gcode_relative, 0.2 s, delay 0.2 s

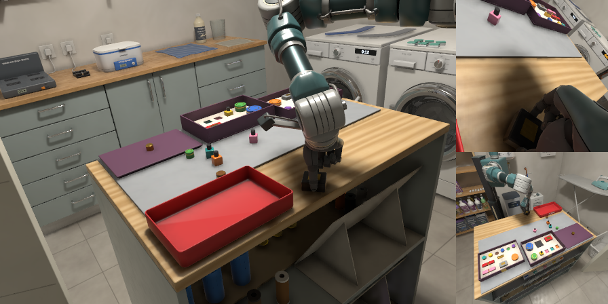R 322 -169 24, 0 0 -100, -36 -93 0, 31, tips 15 15 124, 15 77 125, 6 43 72, -10 40 64, -21 40 58. Base. Camera 514 498 449, 0 -89 -45, -99 6 -10

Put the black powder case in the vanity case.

G91 G1 X0.9 Y-3.4 Z17.5 A0.0 B0.0 C-0.5 S15.4
M100 (middle) 0.0 0.0 -1.0
M100 (ring) 0.0 -0.2 -1.6
M100 (little) 0.8 0.6 -1.6
